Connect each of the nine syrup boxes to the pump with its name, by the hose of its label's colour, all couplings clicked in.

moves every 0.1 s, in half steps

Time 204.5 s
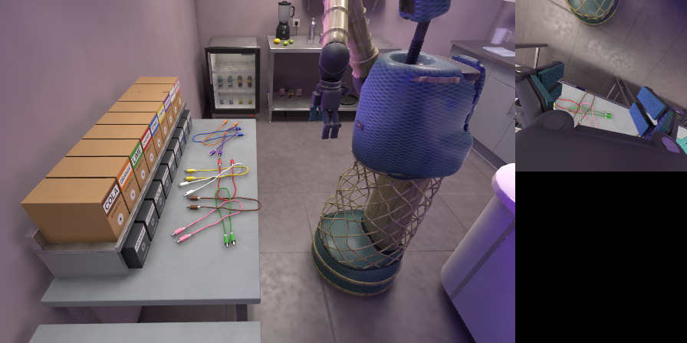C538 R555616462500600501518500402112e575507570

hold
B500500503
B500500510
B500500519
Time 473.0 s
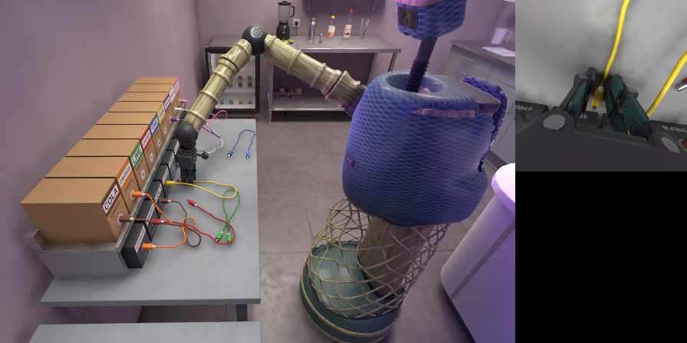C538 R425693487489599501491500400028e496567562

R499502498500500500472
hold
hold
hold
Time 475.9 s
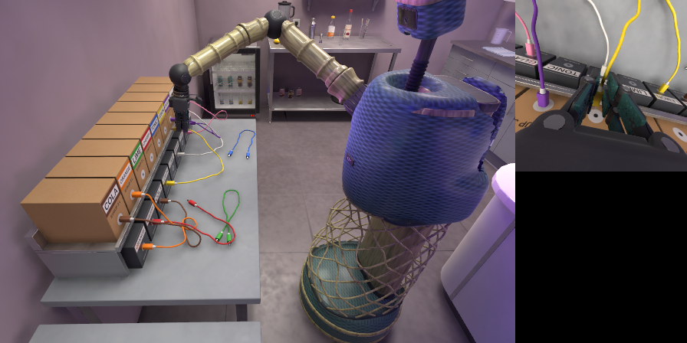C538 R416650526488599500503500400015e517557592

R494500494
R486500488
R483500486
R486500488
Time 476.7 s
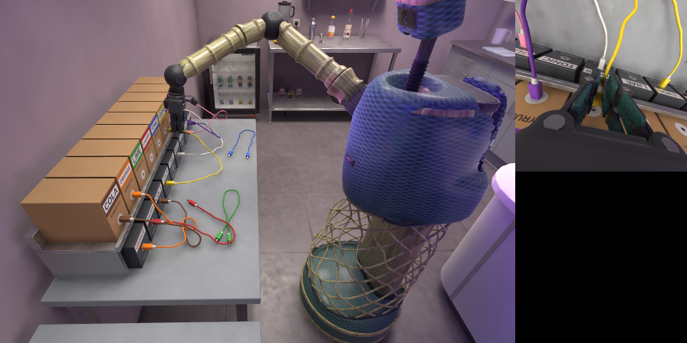C538 R411650524487599499502500400015e514557589

R493500498
R493498498
R491498499
R491498499
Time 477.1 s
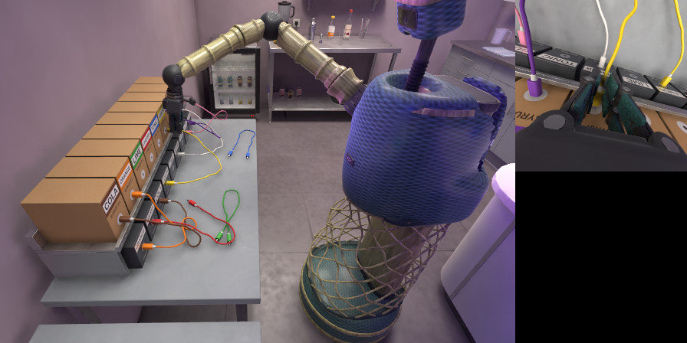C538 R409650523488599500503500400015e513558587

hold
hold
hold
R491500499
R485500499
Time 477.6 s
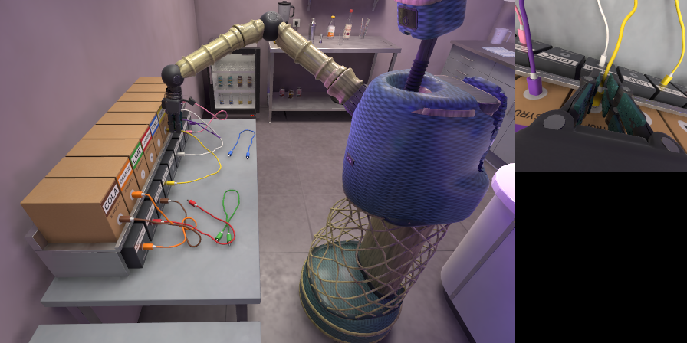C538 R408650523488599500503500400015e512558587

R480498498
R479500498e489512493
R477500499
R479500498
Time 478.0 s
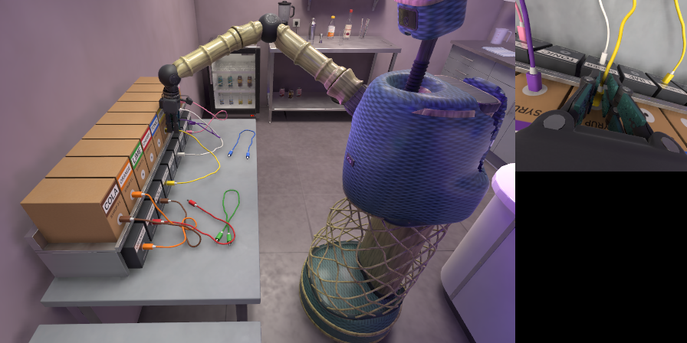C538 R406650523489599500503500400015e511560585

hold
R483500499
R492500501
R498500501
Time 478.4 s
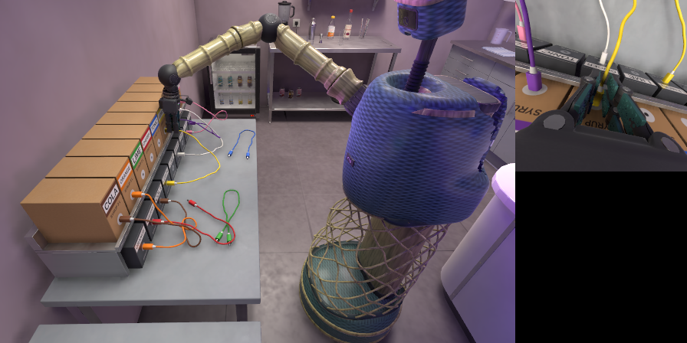C538 R406650523489599500503500400015e511559585

R500500500
hold
hold
hold
R499500498500498500513
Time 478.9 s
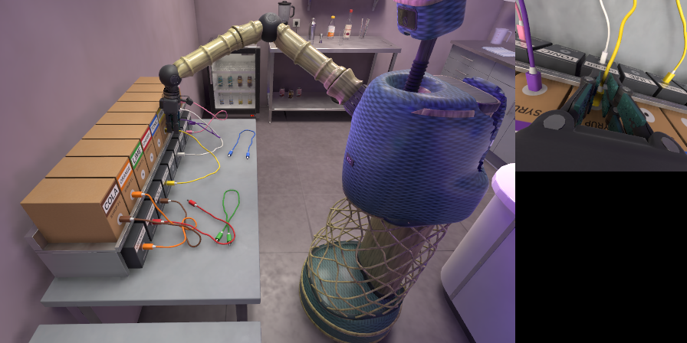C538 R406650523488599500503500400015e511559586

hold
R499500498501500502500
hold
hold
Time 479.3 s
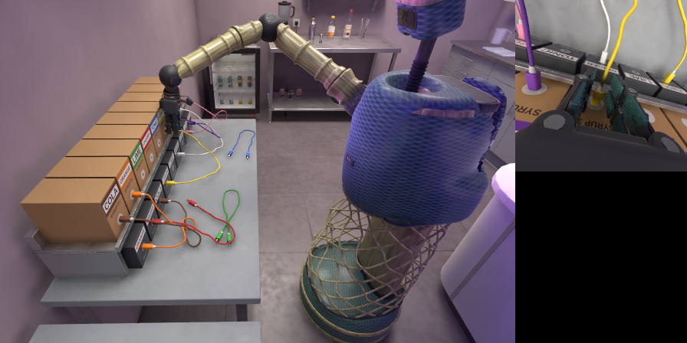C538 R406650523487599500503500400028e511559586

hold
hold
R516468491
R534440476500500500516e523470505
R557444442500504500500e521462493
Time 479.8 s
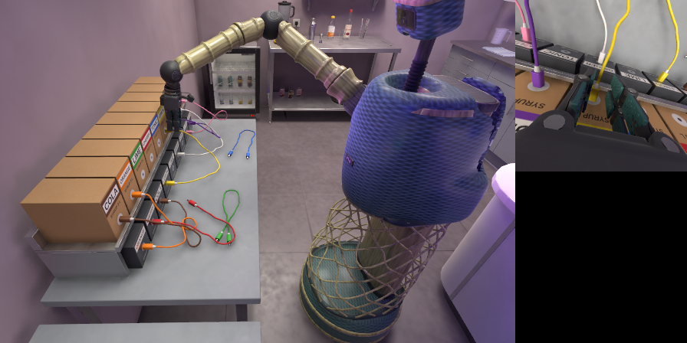C538 R409644521487599500503500400030e514555586

R570472411500510500500e513458475
R571492393499516498500e506456458
R572500391499520498500e500458448
R575500392499522498500e500458439
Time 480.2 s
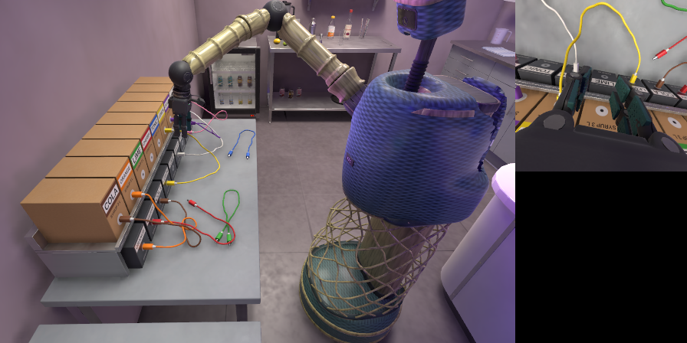C538 R425640500487599501492500400044e516546578

R575500392499524498500e500458435
R575500392499524498500e500460429
R573502393499524498500e501460424
R573504393499524498500e501462418
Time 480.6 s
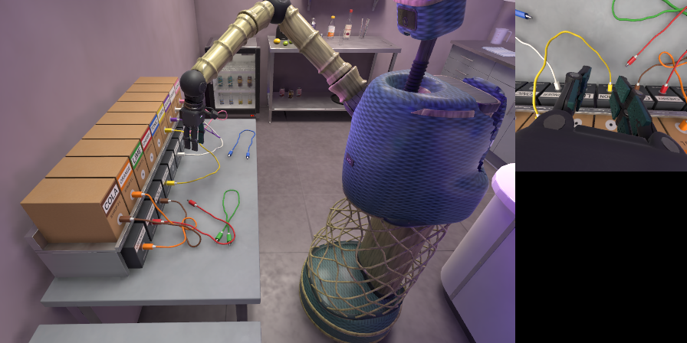C538 R439640479488599503476500403044e516536562

R569510392499524498500e499468412
R551536398497522499500e487486407
R528568409497522499500e472506406
R493596439499522498500e457532417
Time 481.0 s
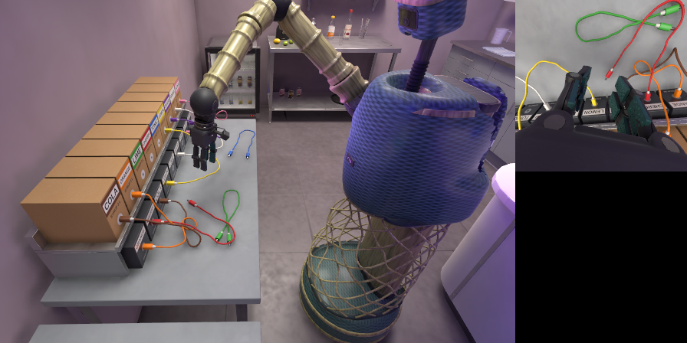C538 R452648454489599505456500410044e513532541

R467612469499522498500e447552433
R456612487498520501500e448560449
R454602494498516501500e454560460
R461584496498510501500e463554470
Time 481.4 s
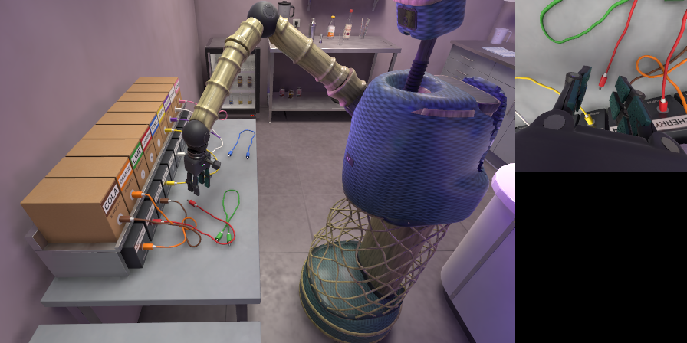C538 R444672449491599507443501418044e502544528

R468566498498506501500e472542479
R482536502e484522490
Re495506497
R500498500
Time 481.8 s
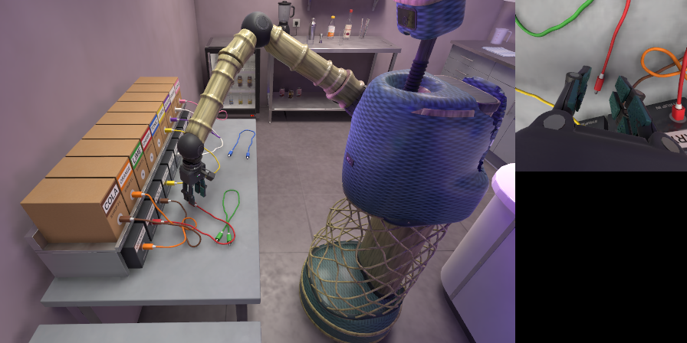C538 R440681449492599506441500419044e498550525

R500498500501500502500
hold
R500504500500500500484
R500518500
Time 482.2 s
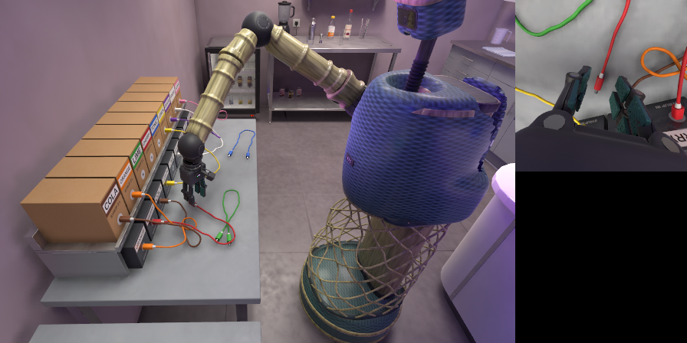C538 R440681449491599506441500419040e499550525

R500534500501500502500
R499542498e489520485
R501544497e486524488
R502536499e488520489
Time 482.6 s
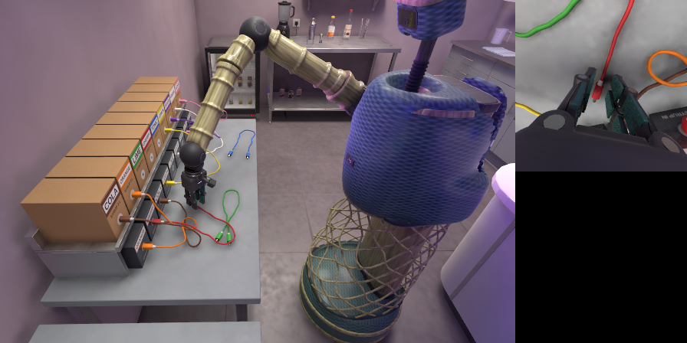C538 R440690449491599507441500419028e496554522

R500524500e493512492
R500512500e496506495
Re499502498
R500504500501502502472
